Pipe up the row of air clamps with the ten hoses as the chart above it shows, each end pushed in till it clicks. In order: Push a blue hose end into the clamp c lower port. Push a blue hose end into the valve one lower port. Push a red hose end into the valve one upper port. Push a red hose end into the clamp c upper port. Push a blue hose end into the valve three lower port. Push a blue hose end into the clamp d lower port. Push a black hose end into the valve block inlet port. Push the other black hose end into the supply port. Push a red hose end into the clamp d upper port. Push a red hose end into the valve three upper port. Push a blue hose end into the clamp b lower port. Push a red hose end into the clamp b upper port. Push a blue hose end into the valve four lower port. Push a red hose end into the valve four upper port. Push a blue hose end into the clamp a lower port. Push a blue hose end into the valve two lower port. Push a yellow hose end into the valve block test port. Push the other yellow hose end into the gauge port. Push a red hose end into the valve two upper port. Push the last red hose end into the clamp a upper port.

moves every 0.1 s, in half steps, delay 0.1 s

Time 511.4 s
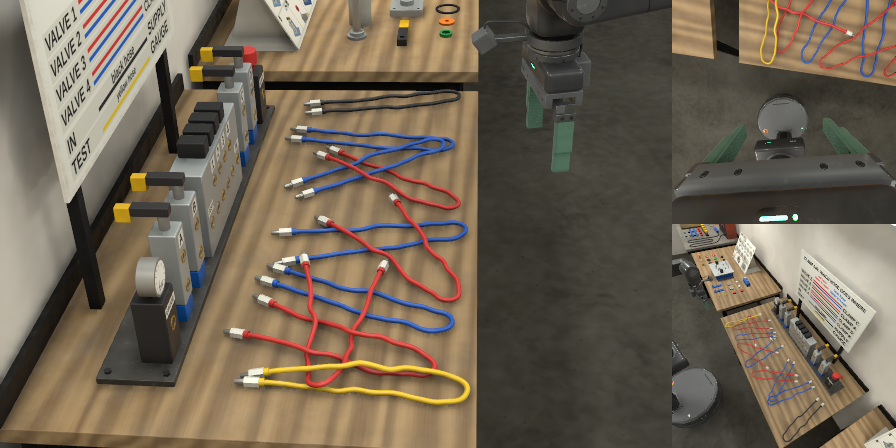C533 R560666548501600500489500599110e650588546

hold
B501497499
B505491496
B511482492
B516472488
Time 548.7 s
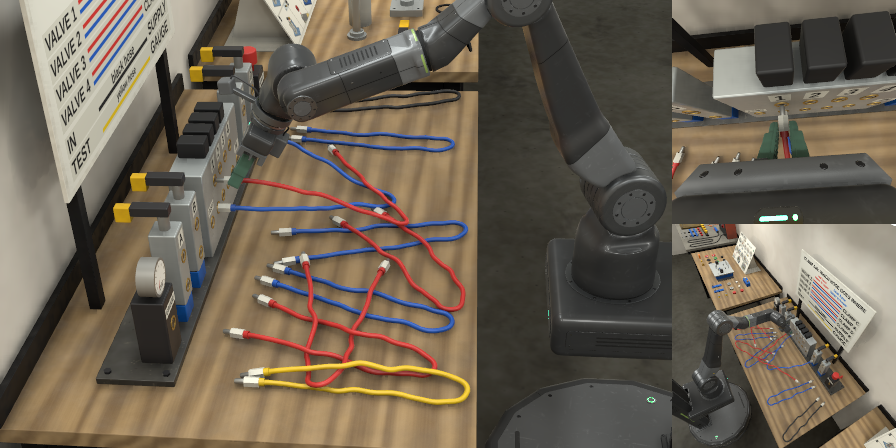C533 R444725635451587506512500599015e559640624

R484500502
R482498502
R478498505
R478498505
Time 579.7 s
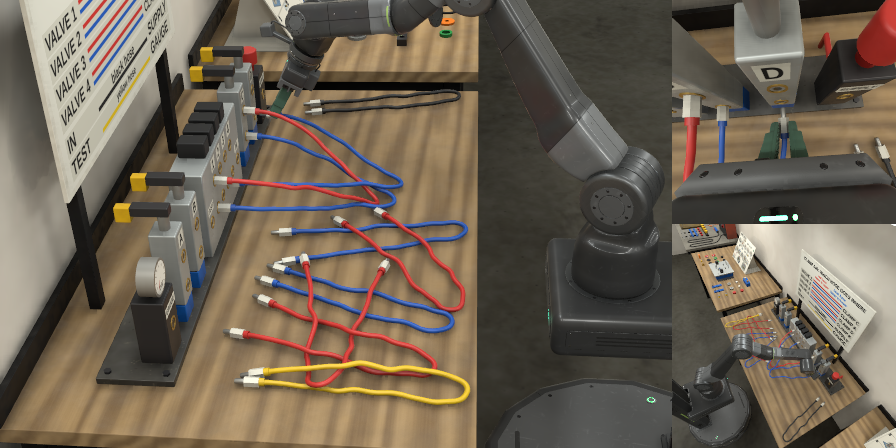C533 R456737723455589506512500599013e549652664

R492496499499500492500
R488500500
R486500500
R484498500
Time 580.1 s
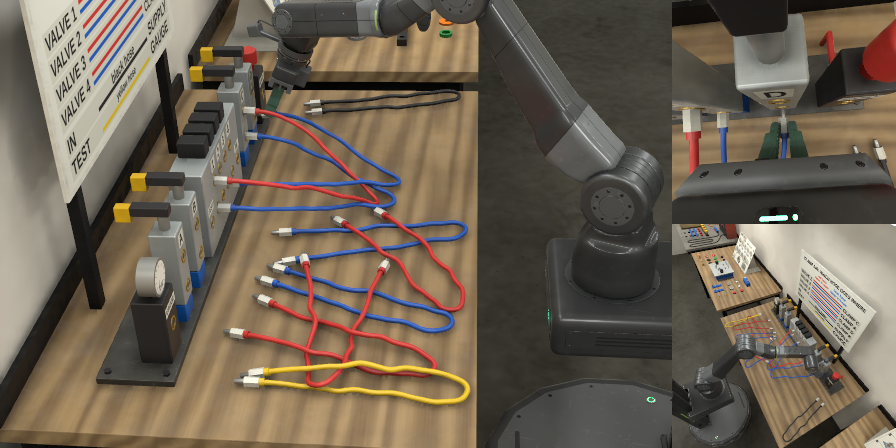C533 R454737723460592505512500599013e546655665

R478496503
R475496505
R475496505
R478496505
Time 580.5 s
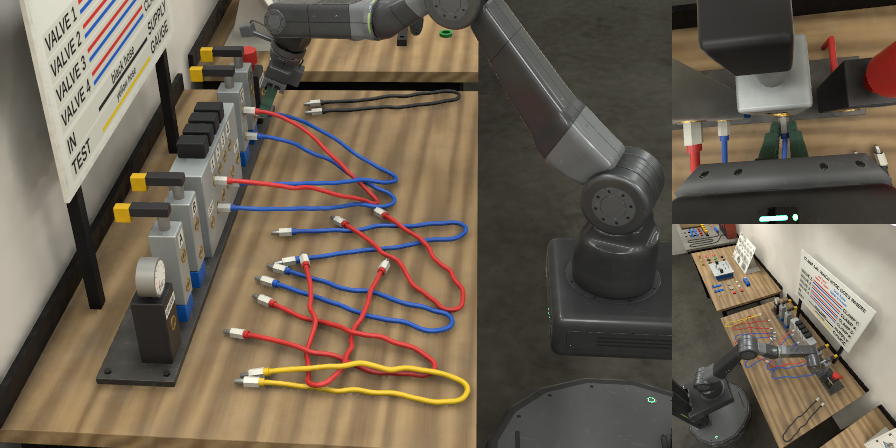C533 R451737723461592504512500599013e544657665

R480494503
hold
hold
hold
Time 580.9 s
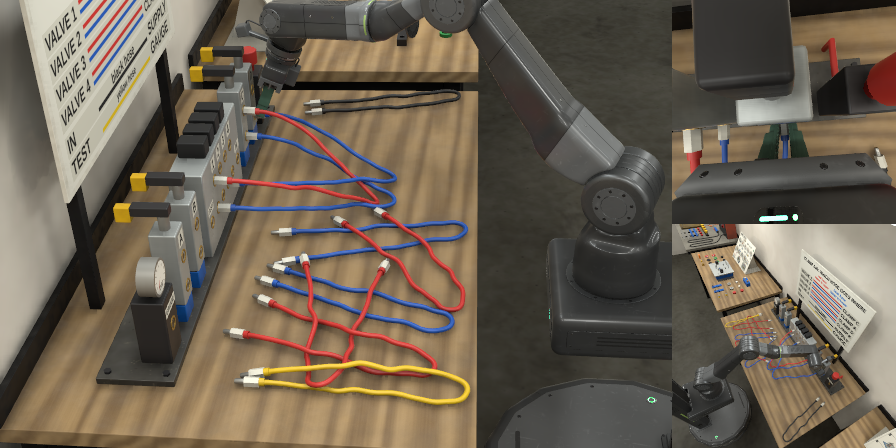C533 R450737723462593504512500599013e543658666

R494494503
R504494501
hold
R504492501503500504514
R504492501502500502512
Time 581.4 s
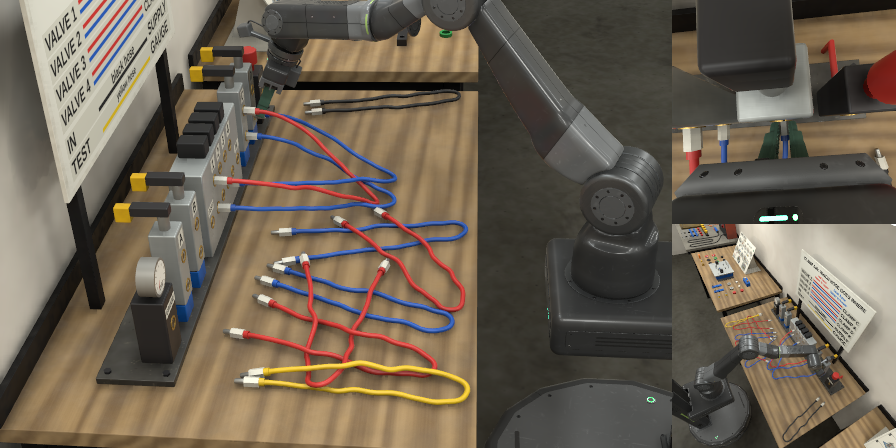C533 R450737723460592505512500599013e544657665

hold
hold
hold
hold
hold
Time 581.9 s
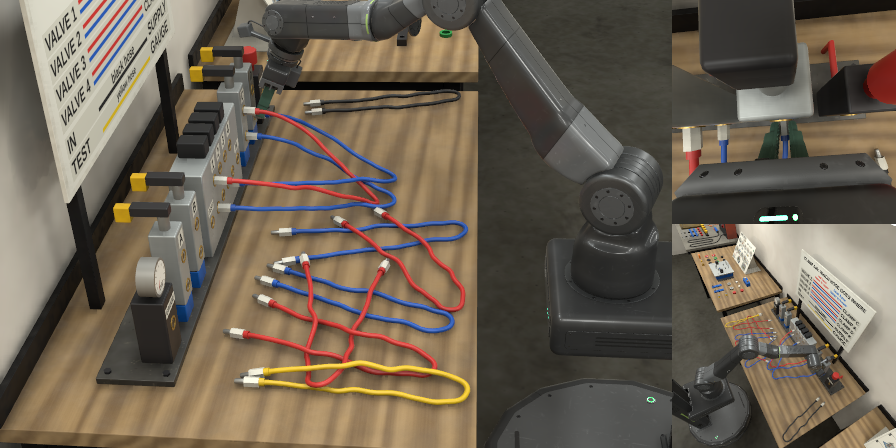C533 R450737724460591505512500599024e545656665

R502498498
hold
R505488495
R514476496
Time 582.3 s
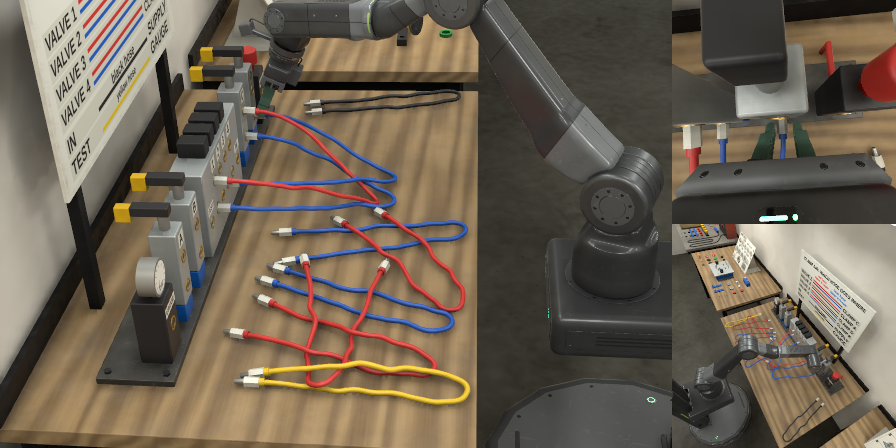C533 R451736724460591506512499599025e545656665

R524458499
R533448504500500500504
R539434521500496502500
R542430541501494504500
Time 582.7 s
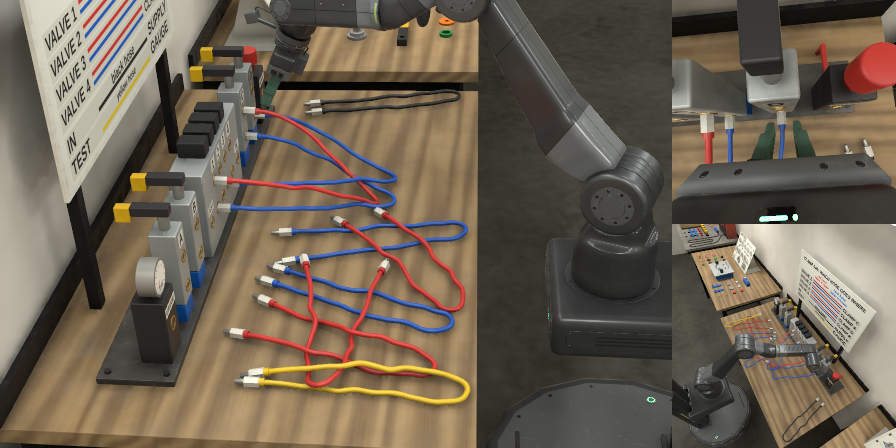C533 R456727724459591506512499599025e551651664

R548440560499490506500
R554462571499488506497
R557494575501488506500
R552522572501488506500
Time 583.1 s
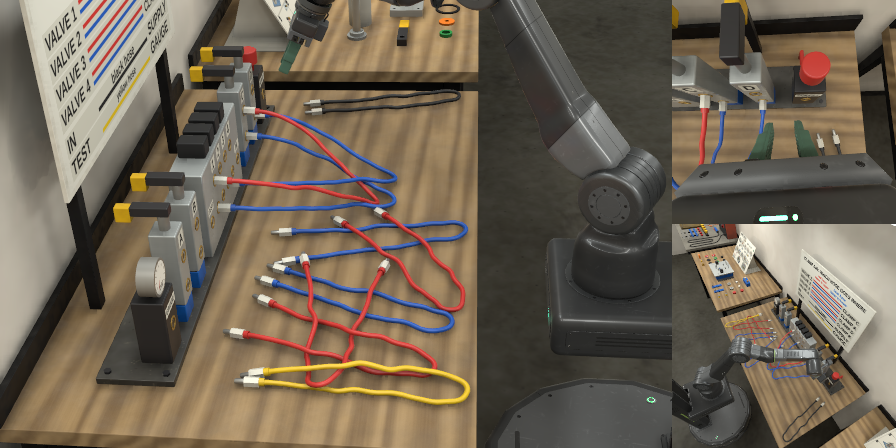C533 R466717738455589502504500600029e557650671

R545550563501490506507
R537566553501492506500
R527564539501494504500
R522554527500496502500
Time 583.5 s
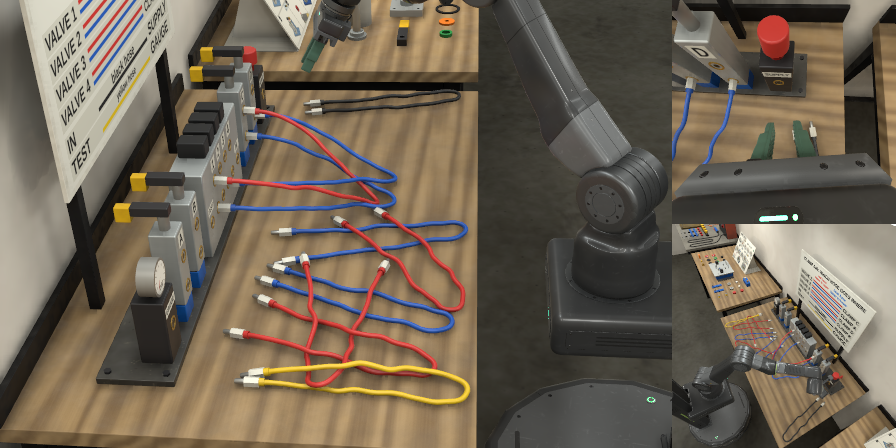C533 R474726750452588499498500600026e558654679

R514534516500498502500
R509520509500498502500
R506508503
R504504499
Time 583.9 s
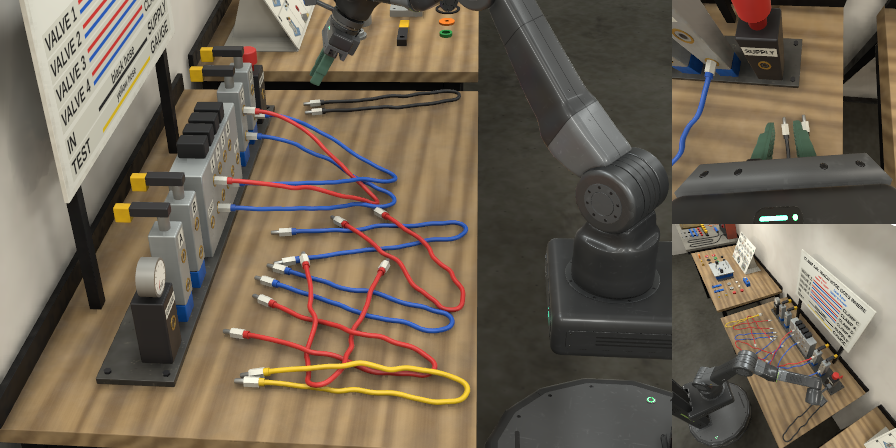C533 R477736755450587498495500600026e558657684

hold
hold
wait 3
R501496496
hold
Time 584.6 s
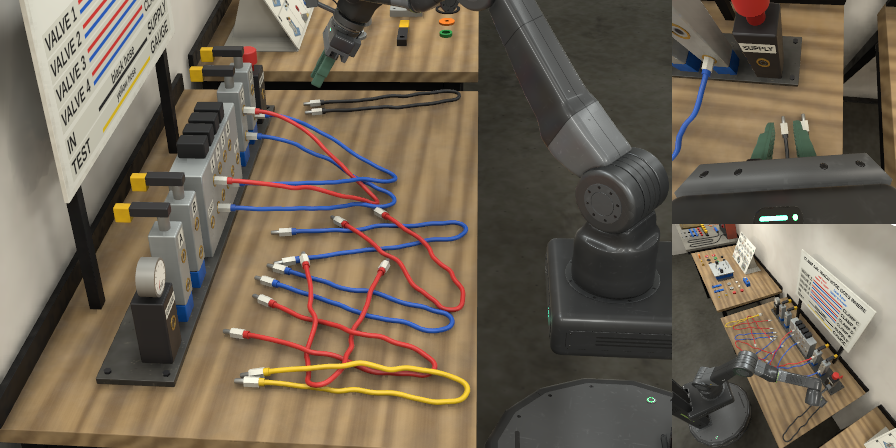C533 R477736755451587498495500600026e558657683

hold
hold
R502508498500500500506
R502522498500498500500
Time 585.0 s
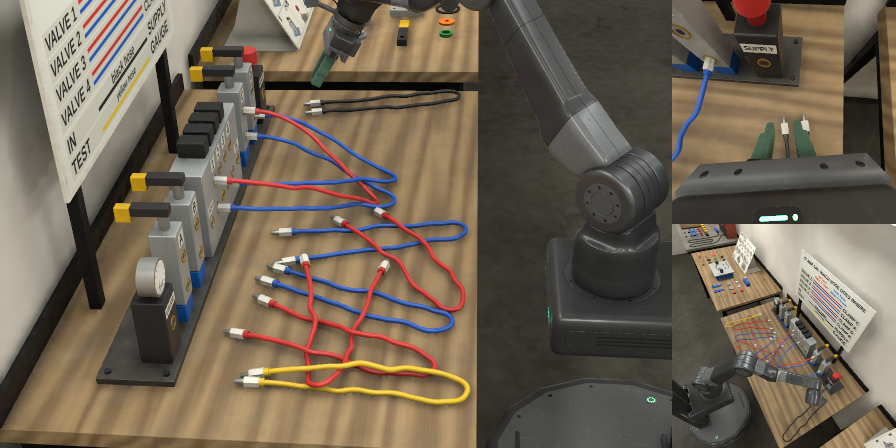C533 R478737755451587498495500600026e558657683

R502538500500496502500
R504550501501496504500
R504554501
R504550499500498500500
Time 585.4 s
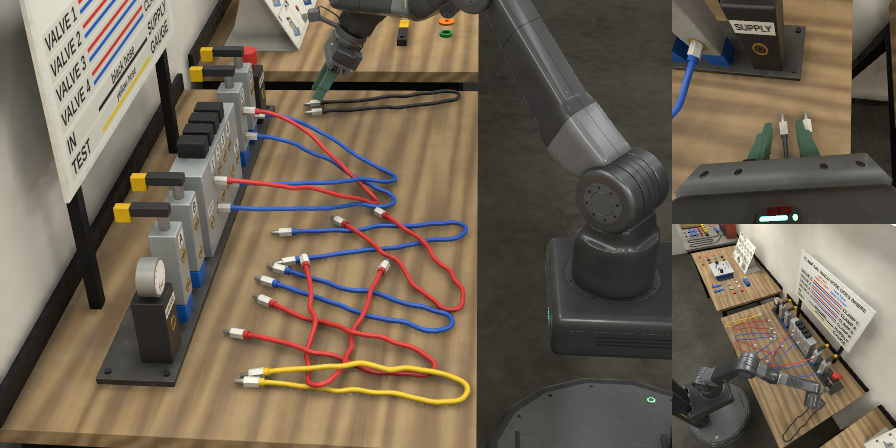C533 R478745755449586496492500600032e557659686

R504538497500498500500
R504526497
R504510497
hold
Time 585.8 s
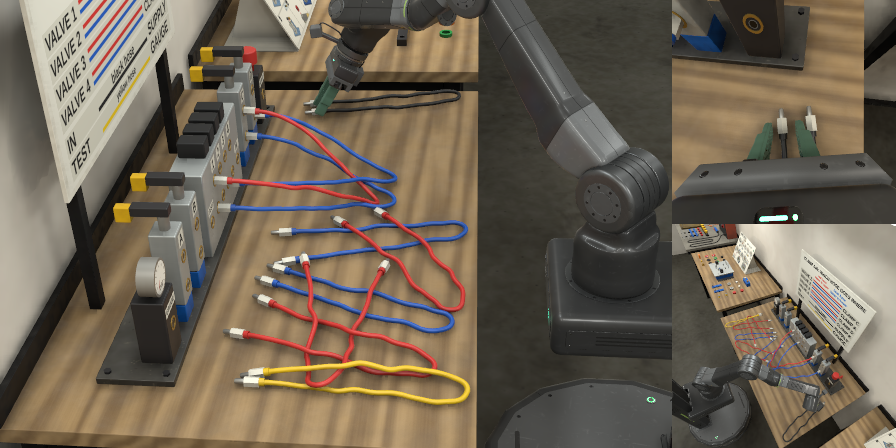C533 R478753755449586496491500600032e555662688

hold
R502496498500500500468
hold
hold
hold
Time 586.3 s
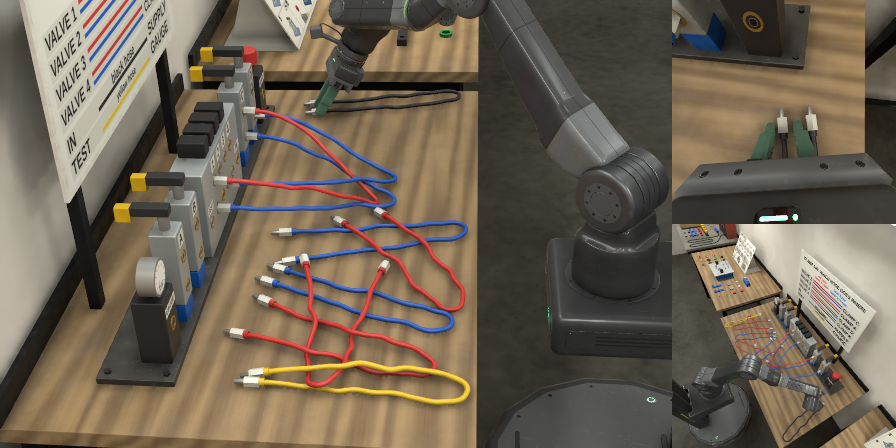C533 R478753755449586496491500600015e555662688

hold
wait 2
R500486498
R499474496
R501460496
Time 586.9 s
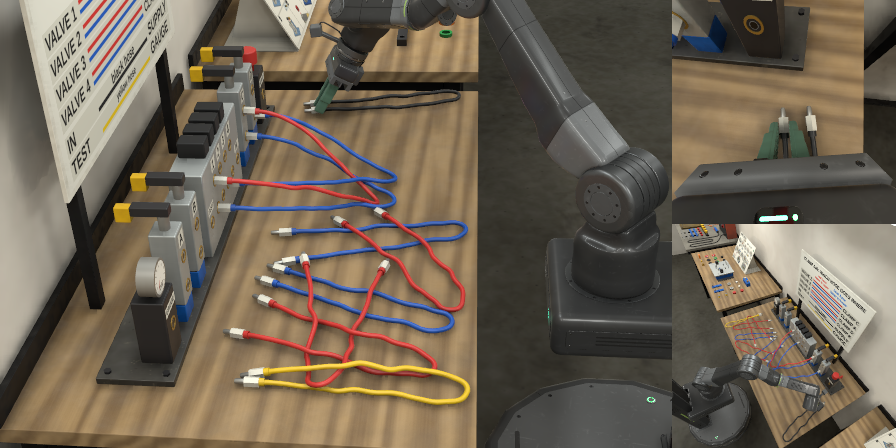C533 R478751755449586496491500600015e556661687

R502454498
R502460500
R502474500
R502484498
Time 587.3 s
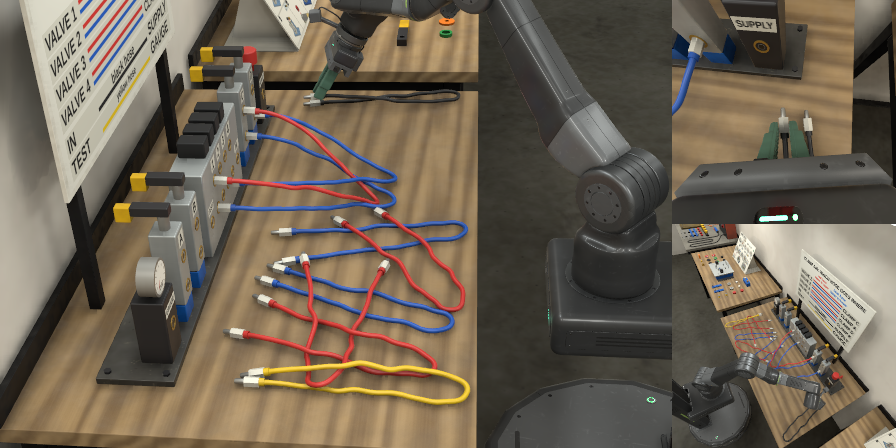C533 R478743755449586496491500600015e557659686

R503490496
hold
hold
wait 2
R500488488500498502500
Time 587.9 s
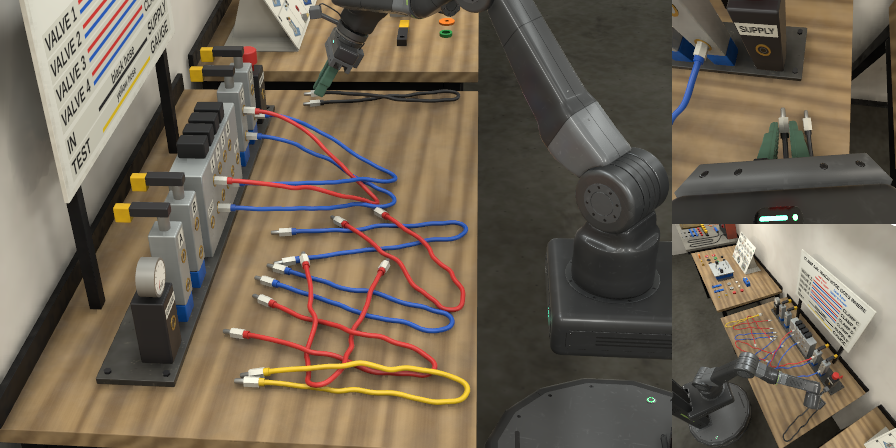C533 R478742755449586496491500600015e558658685

R501476478500494502500
R503458463501488504500
R505446451499484506500
R507436432499482506500
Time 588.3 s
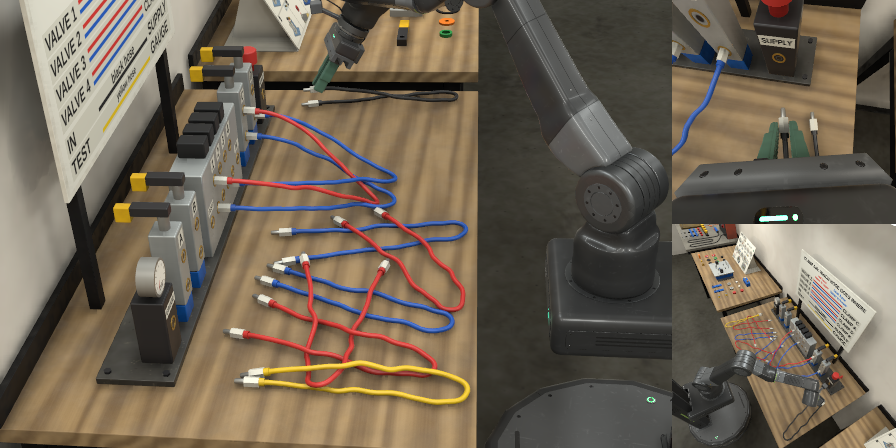C533 R479735748447585492484500599015e561653681

R507432418499482506500
R508436408499482506500
R511444402497484506500
R510458396497490504500
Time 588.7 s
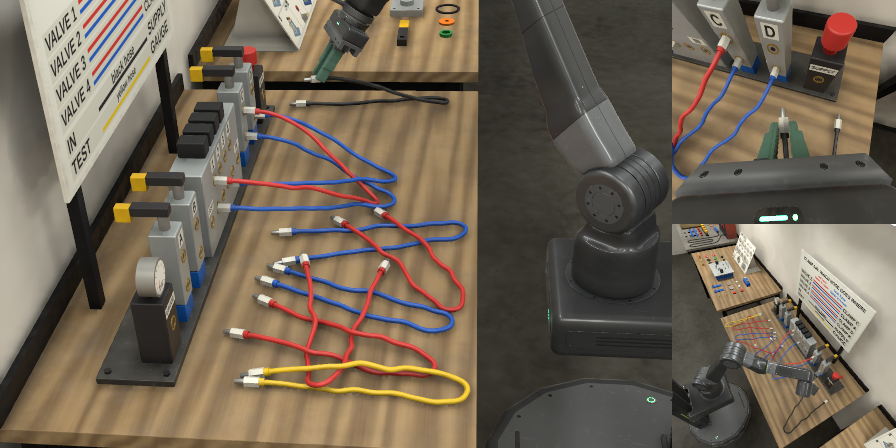C533 R481722729445582484472499596015e568643669

R506468394499494504500
R501474389
R499478387498500502500
R501482387498500502500
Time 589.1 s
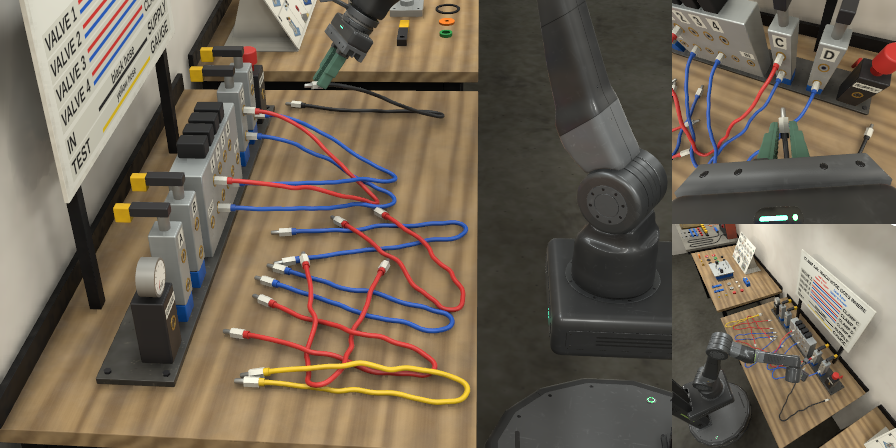C533 R481716706443580482470499595015e576635655

R499482391498500502500
R486482393498506502500
R466484398498516502500
R441490421500532500500
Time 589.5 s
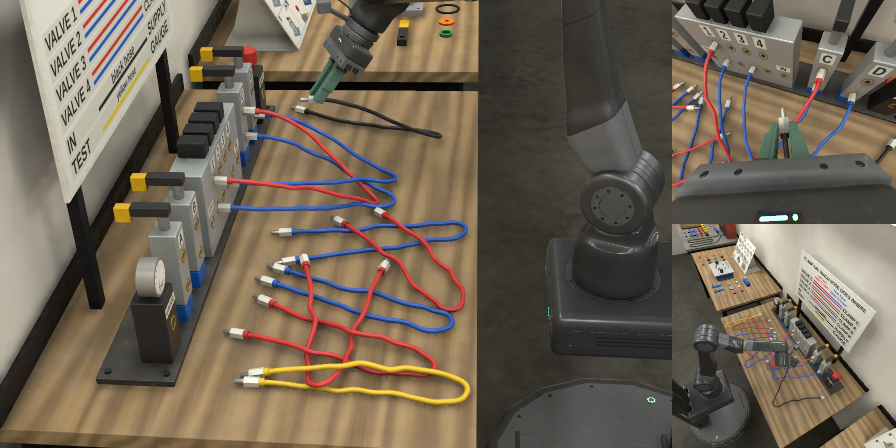C533 R478713683441579485475500597015e583631643

R421498452500544500500
R412522476500548498500
R420548491499546494500
R453578498500528488500
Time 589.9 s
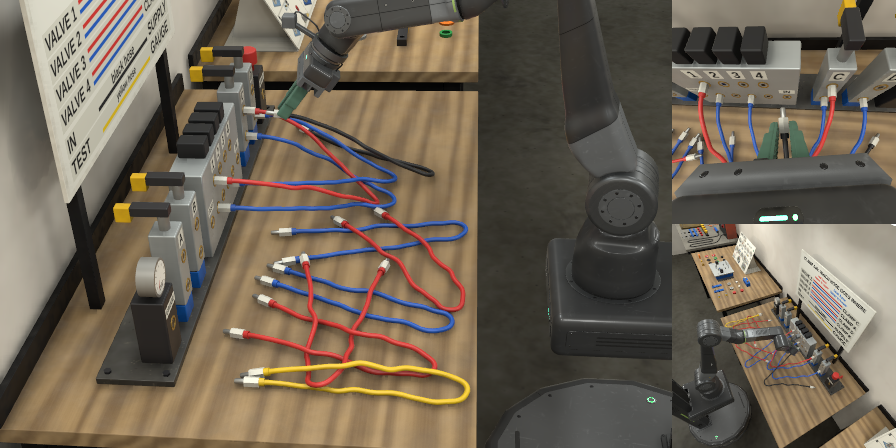C533 R461718676442581504508500600015e573634639

R484596504500510484500
R489584506498502486500
R476560505499500490500
R473534506499500494500
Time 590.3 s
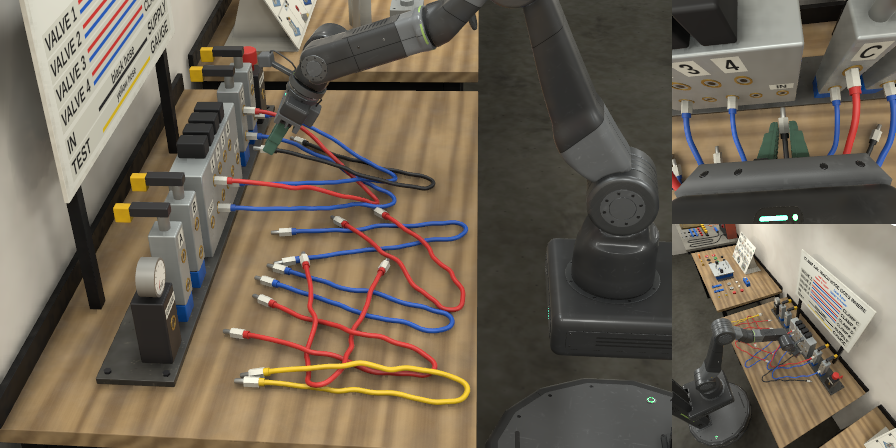C533 R455735677450586506512500599015e560640641

R478518505
R488504502
hold
hold
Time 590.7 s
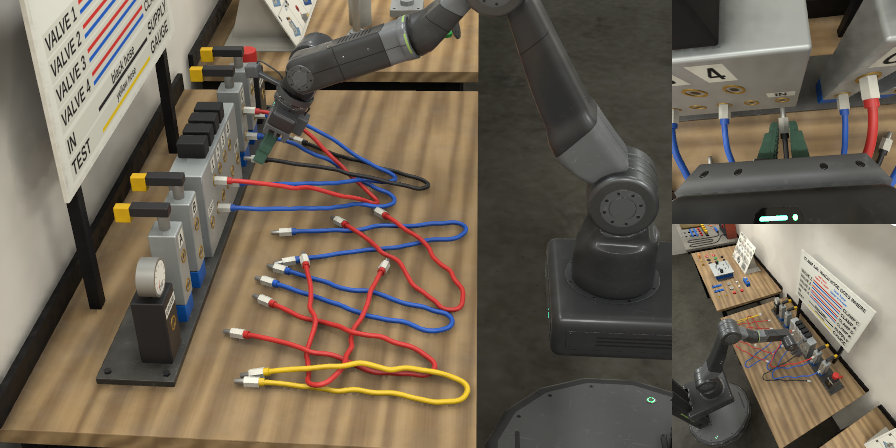C533 R452737677451587506512500599015e556642642

hold
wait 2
R502500502
hold
hold
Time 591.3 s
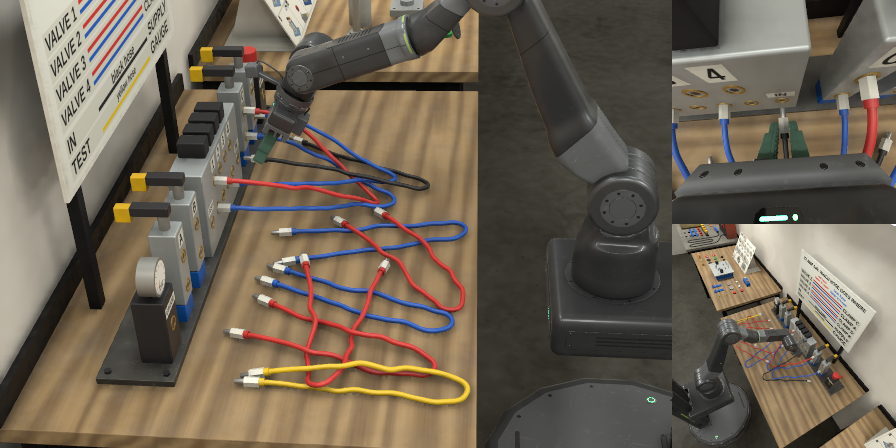C533 R452738678451587506512500599015e556642642

hold
R496498501499500496500
R492498501499500492500
R492498503499500490500
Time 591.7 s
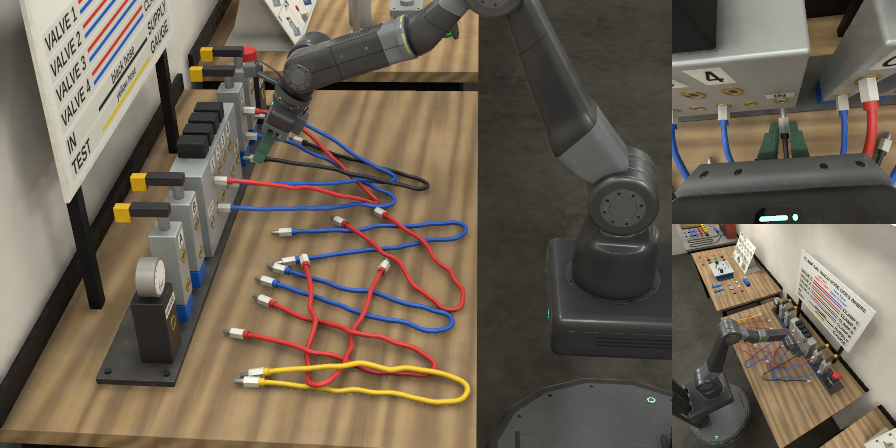C533 R451738678454588506512500599015e554643642

R494498503499502492500
R490500501
R486502500
R486502502
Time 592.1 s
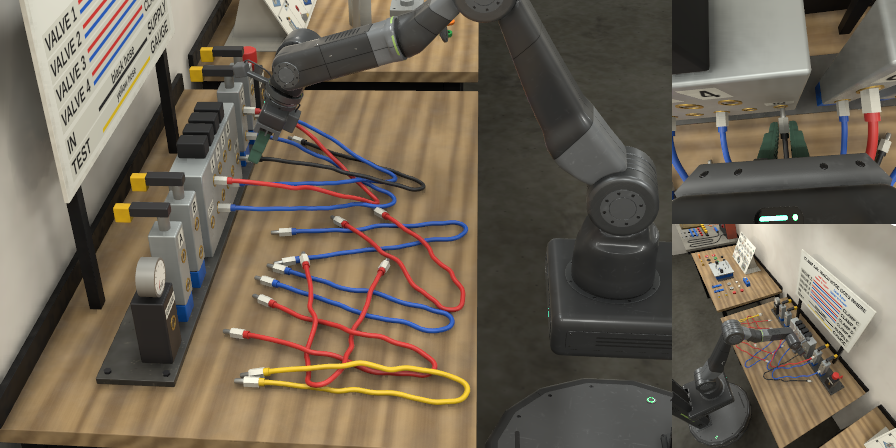C533 R449738678457590506513500599015e552644642

R482498502
R472498504
R466496505
R472498502501498504500
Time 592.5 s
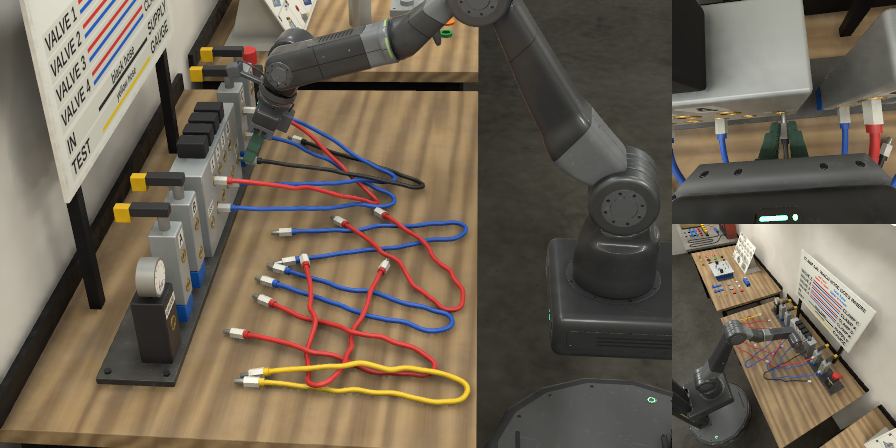C533 R446738679459591506513500599014e549647643

R473498498
hold
hold
hold
